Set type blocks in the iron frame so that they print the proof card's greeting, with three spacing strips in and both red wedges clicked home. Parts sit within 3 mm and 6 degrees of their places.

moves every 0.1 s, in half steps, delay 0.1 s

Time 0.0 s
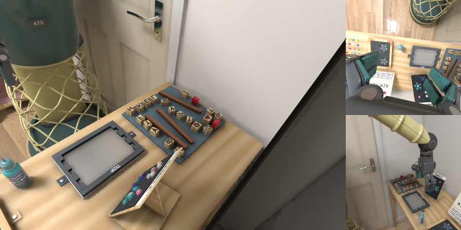C546 R429563309500600500580500560112e359444385

hold
B500500506
B500500520
R504500502 B500500537
B500500551
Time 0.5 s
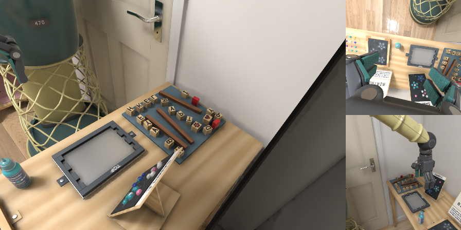C546 R435563312500600500577500563112e361444385

B500500560
R502500502 B500500561
B500500553
B500500540
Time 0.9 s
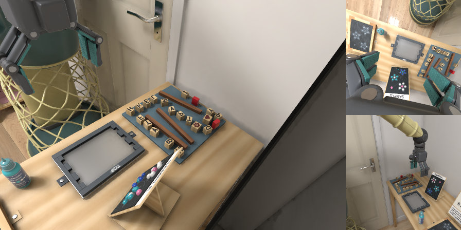C546 R463563327500600500565500576112e376444386

B500500522
R496498498
R494498496
hold
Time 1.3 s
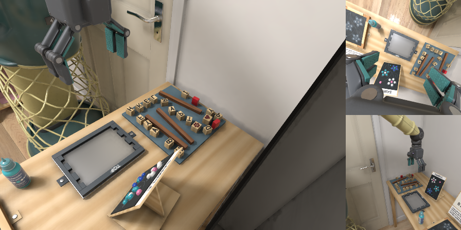C546 R471563333500600500561500579112e383444387

hold
hold
hold
hold
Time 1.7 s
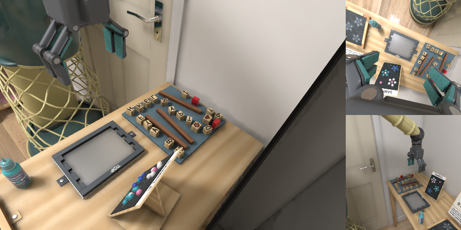C546 R471563333500600500561500579112e383444387

R502502504
R508508512500500500460
R517522527500498500460
R529538541500498500460
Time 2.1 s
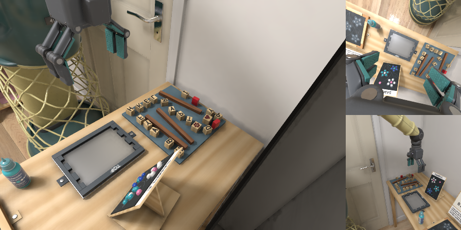C546 R472564334500600500561500579108e383444387

R546556561500498500460
R558568578500496500460
R563576590500496500463
R565578594500496500500
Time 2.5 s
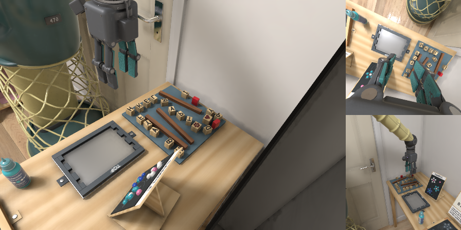C546 R484579351499600500559500581024e398448393

R565582592500496498500
R565584592500494498500
R563582592
R563580592500496498500e568546510
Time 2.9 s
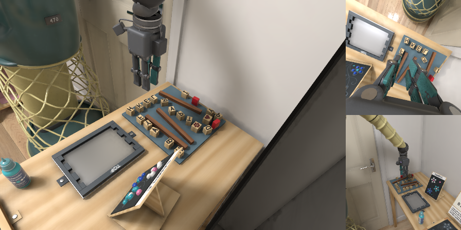C546 R496595368499600500556501583023e411454398

R562580588500496498500e564548490
R558580580502496498500e562552484
R550572571502496498500e555550480
R540564563500496498500e547548477
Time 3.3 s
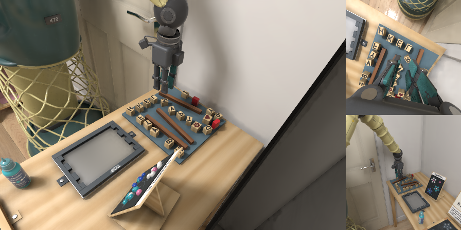C546 R509612387499600500554501584023e426465400

R529552547e537540479
R521542533e528532491
R513526518e518518499
R506512508e508508502
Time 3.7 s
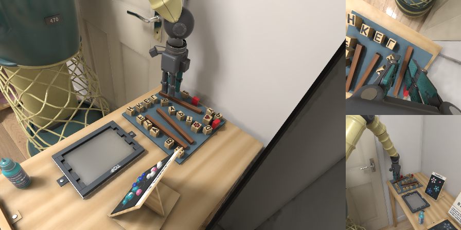C546 R515623396500600500553500585023e435474396

Re502502500
hold
hold
hold
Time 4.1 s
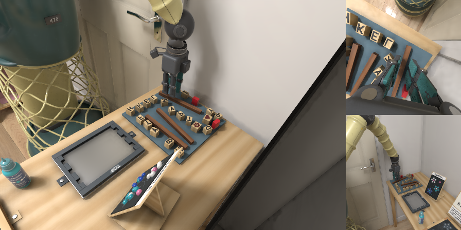C546 R515624397500600500553500585023e436475397

hold
R500506502500498500500
R500514502
R500520502
R500522502e510514486
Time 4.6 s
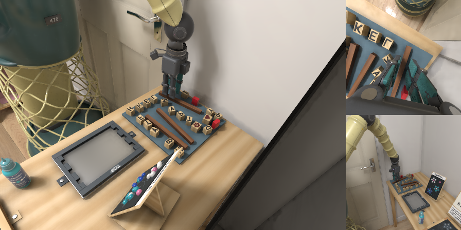C546 R515626397500600500552500585023e437476397

R500522502e509516478
R498518502e507514482
R498514502
R500506502
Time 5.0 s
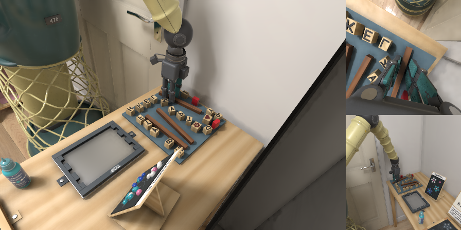C546 R515630397500600500552500585023e439479393

hold
R500500500
R500500500500500500485
hold
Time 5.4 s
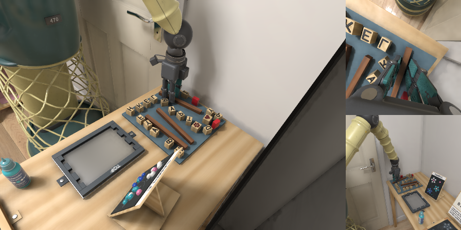C546 R515631397500600500552500585023e439480393

hold
hold
hold
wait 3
R500474500
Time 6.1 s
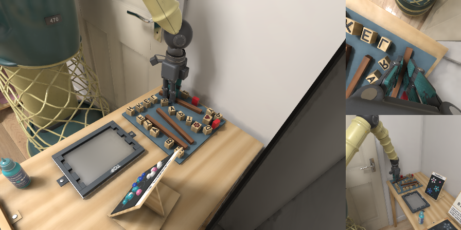C546 R515631397500600500552500585013e439480393

R498450500
R494448496500496500500
R488464488500492500500
R479476461496482502500
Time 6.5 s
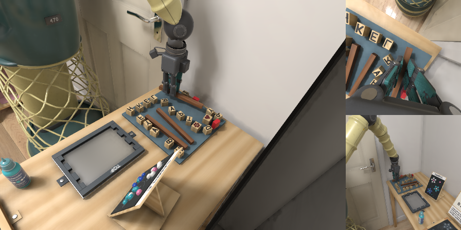C546 R514623397500600500551500586013e435475393

R462484435494468504500
R443490410492454502500
R429494392490444502500
R423496380488440502500e440480424
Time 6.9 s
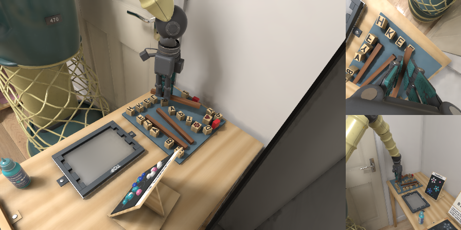C546 R506619384500600496530504595013e428471385

R424498374486438500500e434484420
R420500370486438498500e426484422
R416502372486438496500e420486422
R416502376488438496500e412490419
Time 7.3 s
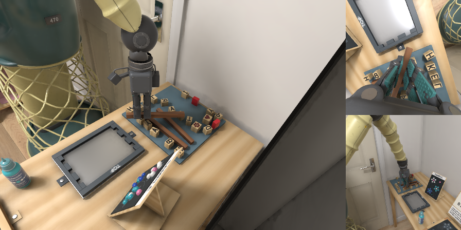C546 R490619357504599488484513598013e413467367

R419502382488440496500e408498419
R427510394490446494500e412506421
R437518408492452494500e422514428
R452522429494464496500e444520442
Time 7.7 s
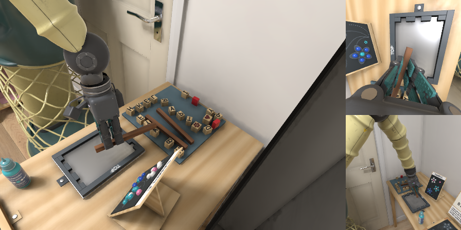C546 R473620331515598485445521580013e393467348

R467524449496476496500e463520457
R483518471496486498500e485512478
R492510488498492500500e496506492
Re502502498
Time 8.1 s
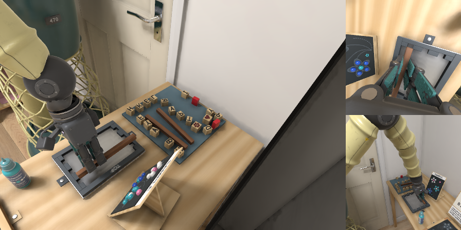C546 R465625319521597485430526567013e384471337

R500500500
hold
hold
hold
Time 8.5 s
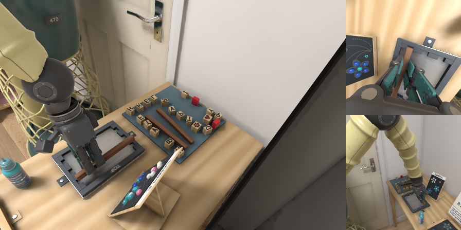C546 R464626318521597485429525566013e384471337

hold
hold
hold
R502498502
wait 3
R500506500
R500512500
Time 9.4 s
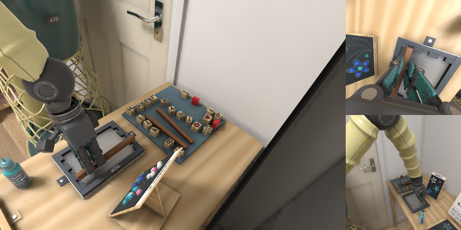C546 R465626319521597485429525566013e384472337

R500514500
R500510500
R498504498498502500500
R496502496
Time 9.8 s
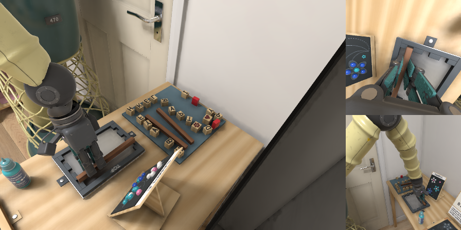C546 R465628319521597486429525566013e387472337

R498502498498502504500
R500502500498502508500
R500502502502500510500
R500502504508500512500
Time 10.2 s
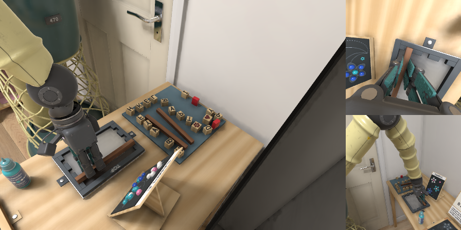C546 R464629318518597484429524566013e389472339

R500506500518500517500e452556423
R502510496523500521500
R502512496519500519500
R502510498514500512500
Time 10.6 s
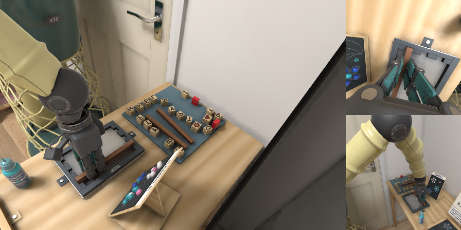C546 R465630318506600494427508568013e382482326

R502504500
hold
hold
hold
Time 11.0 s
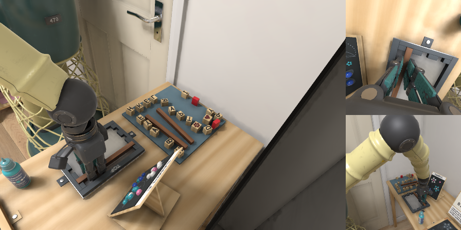C546 R465631317500600500427500568013e381487322

R500500502500500500514
R502500502500500500505
hold
hold
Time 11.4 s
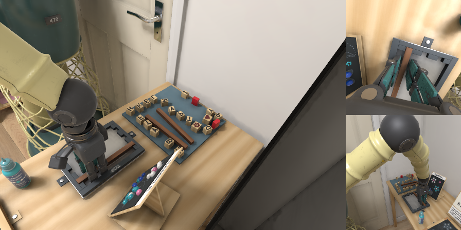C546 R465631318500600500427500568027e382487322

R500500500
hold
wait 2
R500474500
R502450502e472482503
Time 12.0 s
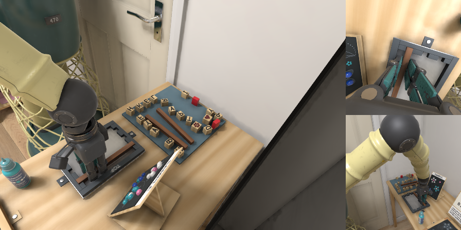C546 R465631317500600500427500568018e382487322

R508448508500494500500
R520464515500484502504
R553480536500464502500
R582490556500442500500
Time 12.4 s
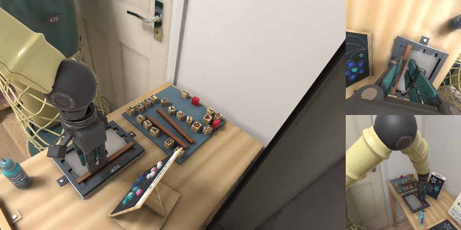C546 R467622319500600500423500564021e378484323

R602496573500426500500
R614498579500418500500e580546502
R618500583500416500500e586552504
R616500585502414498500
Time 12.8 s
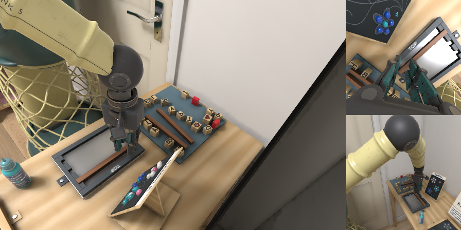C546 R488620333499600500402499517022e392490324

R614506583502416498500
R608514577500422498500
R590518565500436498500
R569518548500452498500e556546516
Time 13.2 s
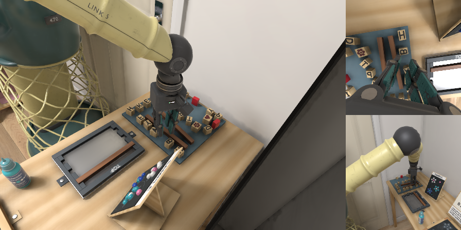C546 R512621351499600500410499457022e412502328

R541512527500470498500
R520508513500484498500
R508502506
hold
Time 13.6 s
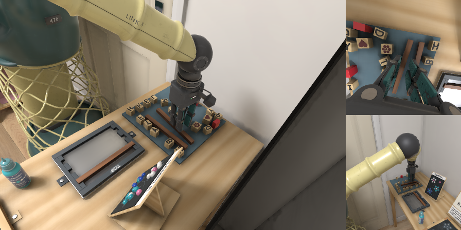C546 R522624358499600500424499435022e421509331

hold
R498500498
R498500498
hold
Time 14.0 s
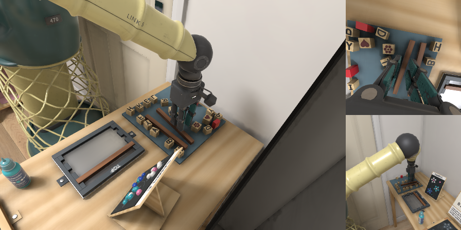C546 R523624359500600500424500435022e421509331

hold
R498504496
R496508494
R496516494
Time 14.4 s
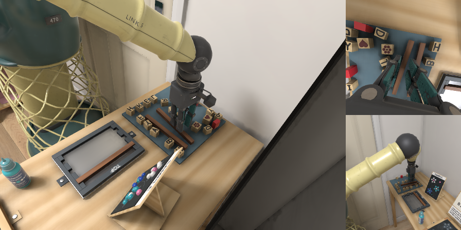C546 R522625358500600500424500435022e421509331

R498522498
R500524500
R500520500
R498514500
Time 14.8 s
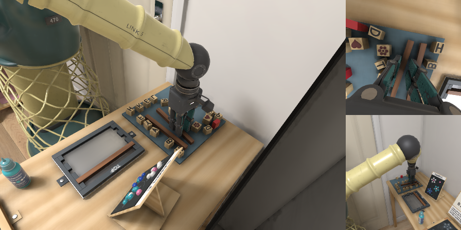C546 R522630357500600500424500435022e422511330

R498508500
R500504500
hold
R500500500500500500486
